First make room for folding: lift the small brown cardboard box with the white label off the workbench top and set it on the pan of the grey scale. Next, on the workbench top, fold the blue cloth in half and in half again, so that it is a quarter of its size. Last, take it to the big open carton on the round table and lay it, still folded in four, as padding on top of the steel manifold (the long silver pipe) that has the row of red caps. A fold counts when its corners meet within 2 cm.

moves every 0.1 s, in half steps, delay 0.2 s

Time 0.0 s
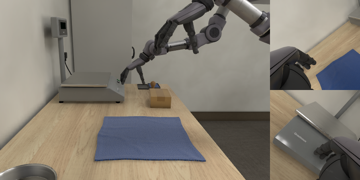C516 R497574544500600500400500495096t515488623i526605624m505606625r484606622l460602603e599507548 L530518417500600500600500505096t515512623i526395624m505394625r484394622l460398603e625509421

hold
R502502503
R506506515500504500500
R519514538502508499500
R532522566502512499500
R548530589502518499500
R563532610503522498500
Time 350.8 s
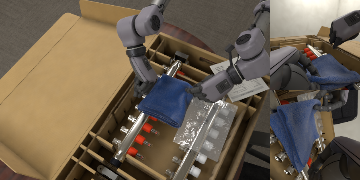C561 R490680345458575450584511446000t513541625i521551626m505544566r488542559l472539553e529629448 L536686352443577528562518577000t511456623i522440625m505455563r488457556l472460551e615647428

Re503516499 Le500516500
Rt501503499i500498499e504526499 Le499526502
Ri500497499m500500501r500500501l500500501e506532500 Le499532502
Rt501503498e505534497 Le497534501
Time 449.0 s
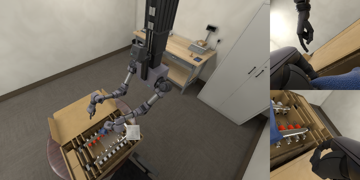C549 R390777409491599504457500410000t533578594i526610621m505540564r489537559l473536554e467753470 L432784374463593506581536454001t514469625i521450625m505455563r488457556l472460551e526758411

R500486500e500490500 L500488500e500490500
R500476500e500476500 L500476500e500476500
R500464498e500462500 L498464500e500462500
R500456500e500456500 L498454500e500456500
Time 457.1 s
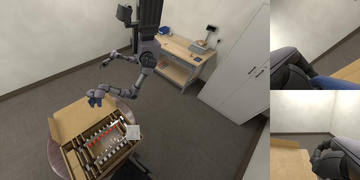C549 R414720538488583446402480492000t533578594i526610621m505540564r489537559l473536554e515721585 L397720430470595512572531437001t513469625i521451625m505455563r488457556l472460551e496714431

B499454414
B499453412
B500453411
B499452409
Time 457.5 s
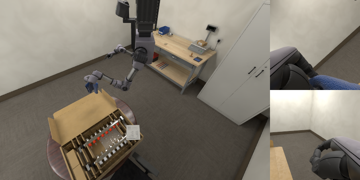C549 R422720583475583450403480515000t533578594i526610621m505540564r489537559l473536554e531721604 L379720482474595519555531422001t514469625i521451625m505455563r488457556l472460551e476714459

B499451407
B499452409
B500452409
B499452409
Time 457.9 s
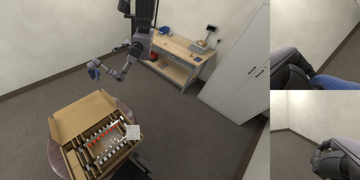C549 R441720628463583458410480539000t533578594i526610621m505540564r489537559l473536554e553721620 L375720541480595525533531411001t514469625i521451625m505455563r488457556l472460551e462714494

B499453412
B499454415
B500455415
B500457418
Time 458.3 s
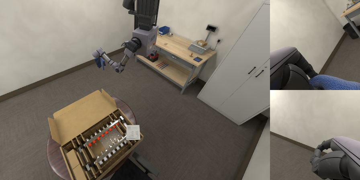C549 R472720666454583469423480561000t533578594i526610621m505540564r489537559l473536554e577721630 L385720598487595529509531405001t514469625i521451625m505455563r488457556l472460551e458714531

B500458420
B500460425
B500461427
B500464432
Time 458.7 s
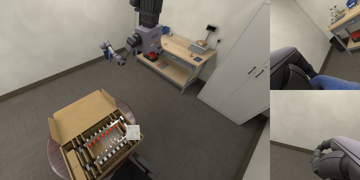C549 R507720692448583481440480577000t533578594i526610621m505540564r489537559l473536554e602721633 L407720647494595532487531406001t514469625i521451625m505455563r488457556l472460551e462714564

B501467437
B501469440
B501471445
B500473450
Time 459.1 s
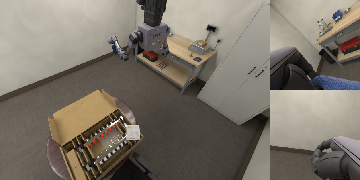C549 R541720708445583491456480588000t533578594i526610621m505540564r489537559l473536554e622721631 L434720683500595532468530410001t514469625i521451625m505455563r488457556l472460551e472714592

B500476455
B501480462
B501483468
B501486474
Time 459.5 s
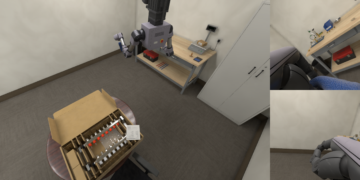C549 R568720715445583500469480593000t533578594i526610621m505540564r489537559l473536554e637721627 L459720706505595532456531416001t514469625i521451625m505455563r488457556l472460551e482714610

B500489480
B500493486
B500496492
B501499496
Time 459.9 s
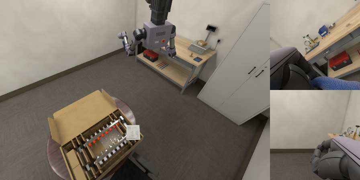C549 R583720717445583504477480595000t533578594i526610621m505540564r489537559l473536554e644721624 L473720717507595531449531420001t515469625i521451625m505455563r488457556l472460551e489714619

B503501495
B506502490
B509503483
B511504477
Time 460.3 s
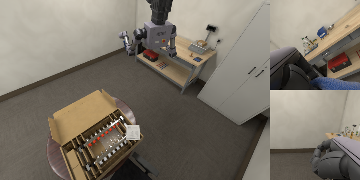C549 R586720717445583505479480596000t533578594i526610621m505540564r489537559l473536554e645721623 L476720719508595531448531421001t515469625i521451625m505455563r488457556l472460551e490714621

B514505471
B518506464
B521507459
B524508453
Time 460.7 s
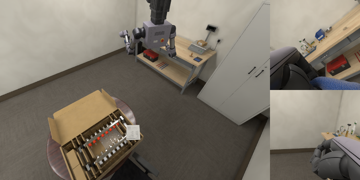C549 R590720720445583508485480597000t533578594i526610621m505540564r489537559l473536554e644721622 L481720728510595531443531424001t515469625i521451625m505455563r488457556l472460551e489714630

B526509448
B528510443
B530511439
B533511434
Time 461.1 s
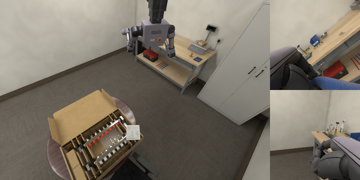C549 R600720724447583515497480598000t533578594i526610621m505540564r489537559l473536554e640721620 L492720747514595529433531432001t515469625i521451625m505455563r488457556l472460551e487714648

B535511431
B537512427
B540513422
B541513420
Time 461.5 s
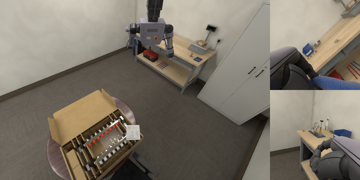C549 R614720728450583525515480597000t533578594i526610621m505540564r489537559l473536554e635721619 L512720770519595526422531445001t515469625i521451625m505455563r488457556l472460551e489714674

B542513417
B543513414
B544513413
B545514412
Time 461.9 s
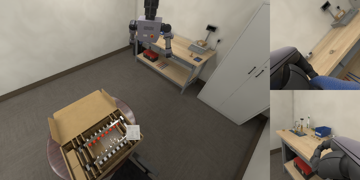C549 R632720729457583536537480591000t533578594i526610621m505540564r489537559l473536554e627721618 L543720793524595521412531465001t515469625i521451625m505455563r488457556l472460551e499714705

B546514409
B546514409
B546514409
B547514409
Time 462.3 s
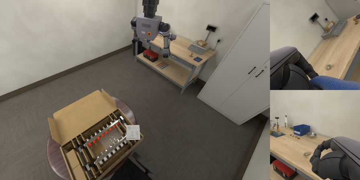C549 R652720726468583545559480579000t533578594i526610621m505540564r489537559l473536554e619721619 L582720810529595514406531488001t515469625i521451625m505455563r488457556l472460551e517714735

B546514410
B545514411
B544514412
B544514413
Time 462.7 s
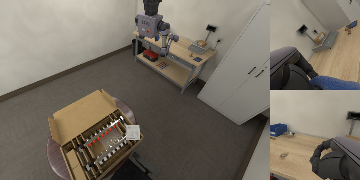C549 R671720717480583552577480561000t533578594i526610621m505540564r489537559l473536554e612721622 L625720817531595506406531513001t515469625i521451625m505455563r488457556l472460551e542714761

B543513416
B541513420
B539512422
B537512427
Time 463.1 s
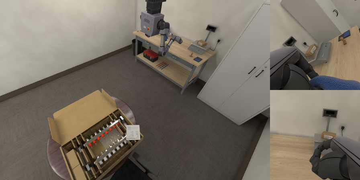C549 R686720705494583555589480540000t533578594i526610621m505540564r489537559l473536554e605721627 L665720812532595498412531535001t515469625i521451625m505455563r488457556l472460551e572714778

B535511430
B534511434
B531510439
B528510444
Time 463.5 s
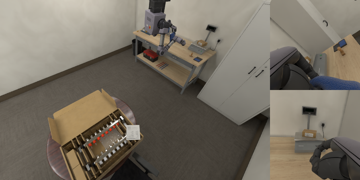C549 R696720691506583555596480520000t533578594i526610621m505540564r489537559l473536554e601721632 L699720800531595492421531553001t515469625i521451625m505455563r488457556l472460551e601714787

Lt502477492 B526509448
B523509453
B520507459
B517506465
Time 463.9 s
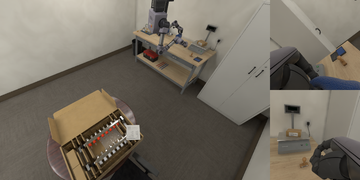C549 R702720679515583554598480504000t533578594i526610621m505540564r489537559l473536554e599721637 L723720787529595487431531566001t515469625i521451625m505455563r488457556l472460551e624714790

B515505471
B511505478
B508503484
B505502489
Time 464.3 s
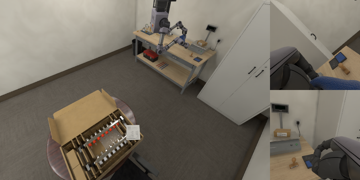C549 R705720671520583552598480494000t533578594i526610621m505540564r489537559l473536554e597721640 L737720776528595484438531572001t516469625i521450625m505455563r488457556l472460551e639714789

hold
hold
hold
hold
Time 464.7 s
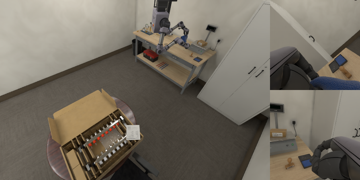C549 R705720668522583551598480491000t533578594i526610621m505540564r489537559l473536554e597721641 L741720772527595483441531574001t516469625i521450625m505455563r488457556l472460551e643714789

hold
hold
hold
hold
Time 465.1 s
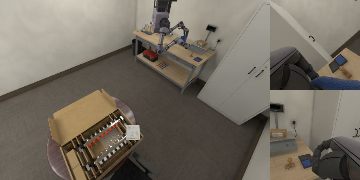C549 R705720668522583551598480491000t533578594i526610621m505540564r489537559l473536554e597721641 L741720772527595483441531574001t516469625i521450625m505455563r488457556l472460551e643714789

hold
hold
hold
hold
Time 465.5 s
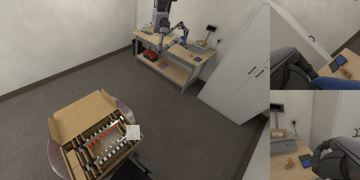C549 R705720668522583551598480491000t533578594i526610621m505540564r489537559l473536554e597721641 L741720772527595483441531574001t516469625i521450625m505455563r488457556l472460551e643714789

hold
hold
hold
hold
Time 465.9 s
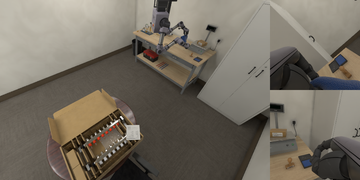C549 R705720668522583551598480491000t533578594i526610621m505540564r489537559l473536554e597721641 L741720772527595483441531574001t516469625i521450625m505455563r488457556l472460551e643714789

hold
hold
hold
hold
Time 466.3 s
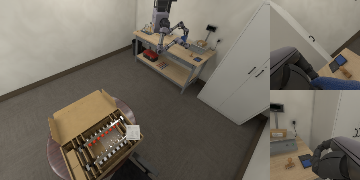C549 R705720668522583551598480491000t533578594i526610621m505540564r489537559l473536554e597721641 L741720772527595483441531574001t516469625i521450625m505455563r488457556l472460551e643714789

hold
hold
hold
hold
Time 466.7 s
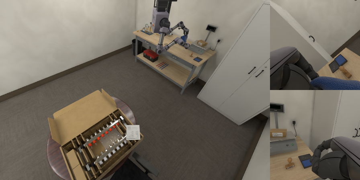C549 R705720668522583551598480491000t533578594i526610621m505540564r489537559l473536554e597721641 L741720772527595483441531574001t516469625i521450625m505455563r488457556l472460551e643714789

L490530504
L478560508500498500500
L470578512
L474576512
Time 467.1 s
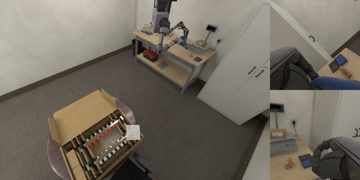C549 R705720668522583551598480491000t533578594i526610621m505540564r489537559l473536554e597721641 L741721772527595483441531574001t516469625i521450625m505455563r488457556l472460551e642715789

L478576512498500498500
L478580512498498496500
L480580514496498496500
L484578514494500494500
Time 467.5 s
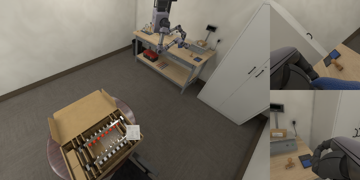C549 R705720668522583551598480491000t533578594i526610621m505540564r489537559l473536554e597721641 L735737775528594482440531574001t516469625i521450625m505455563r488457556l472460551e632719791

L482572522494500494500
L476568530494500494500
L466560540496500496500
L461554548496500496500
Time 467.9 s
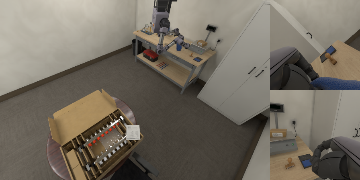C549 R705720668522583551598480491000t533578594i526610621m505540564r489537559l473536554e597721641 L732753778531593479441536572001t516469625i521450625m505455563r488457556l472460551e625720795

L457546553496500496500
L455542553
L455540555498500498500
L455538555498500498500
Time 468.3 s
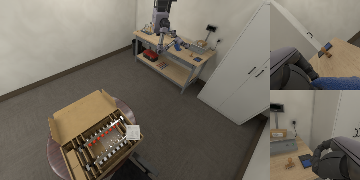C549 R705720668522583551598480491000t533578594i526610621m505540564r489537559l473536554e597721641 L724765787534591476441540571001t516469625i521450625m505455563r488457556l472460551e617719804

L455538557
L455538557
L455538555498502500500
L453538555
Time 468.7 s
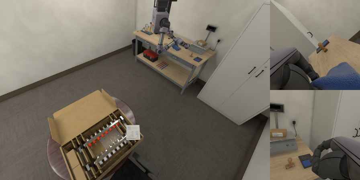C549 R705720668522583551598480491000t533578594i526610621m505540564r489537559l473536554e597721641 L715772798535590475442542570001t515469625i521450625m505455563r488457556l472460551e610715814

L453538557
L455538555
L457534555
L457530551
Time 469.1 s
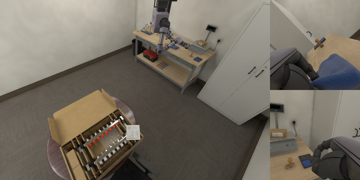C549 R705720668522583551598480491000t533578594i526610621m505540564r489537559l473536554e597721641 L706780810535590474442542570001t515469625i521450625m505455563r488457556l472460551e607711822

L464522540
L476514528
L488508514
hold
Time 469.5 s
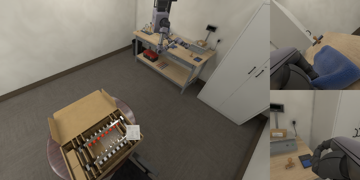C549 R705720668522583551598480491000t533578594i526610621m505540564r489537559l473536554e597721641 L697786820535590474442542570001t515469625i521450625m505455563r488457556l472460551e607708826

hold
hold
L500500500t501479493i498518491
L500496500t501490496i500505497m500501503r500501503l500501503
L498494500t500507499i502484501m500501506r500501506l500501505
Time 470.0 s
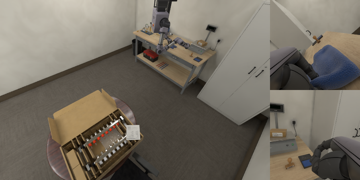C549 R705720668522583551598480491000t533578594i526610621m505540564r489537559l473536554e597721641 L696787821535590474443543570001t515469625i521450625m505455563r488457556l472460551e607708827

L498494500t500517499i503475500m500502509r500502509l501502507
L500492500t500519500i503473499m500501508r500502507l501502506
L502492500m500500506r500501505l500501504
L500492500t500504500i501494500
